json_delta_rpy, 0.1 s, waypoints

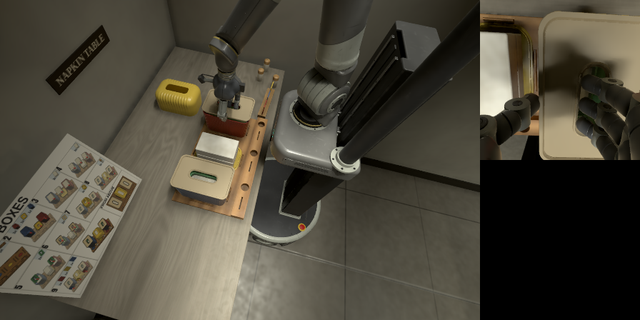R 367 -21 166, 0 -2 -100, 1 -100 2, 47, tips 0 -37 176, 30 34 178, 0 34 178, -30 34 178. Base. Camera 204 553 836, 7 -48 -88, -96 -26 7

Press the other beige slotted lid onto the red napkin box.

{"arm": {"position": {"x": 0.0, "y": 0.1, "z": -2.0}, "rotation": {"roll": 0.4, "pitch": -0.3, "yaw": 0.0}, "grip": 0.21, "thumb": {"thumb_x": 0.0, "thumb_y": 9.8, "thumb_z": -1.6}, "index": {"index_x": 0.0, "index_y": -6.2, "index_z": -1.1}, "middle": {"middle_x": 0.0, "middle_y": -3.7, "middle_z": -0.7}, "ring": {"ring_x": 0.0, "ring_y": -6.2, "ring_z": -1.1}}, "base": {"forward": -0.2, "left": 0.1, "turn_left": 0.0}}
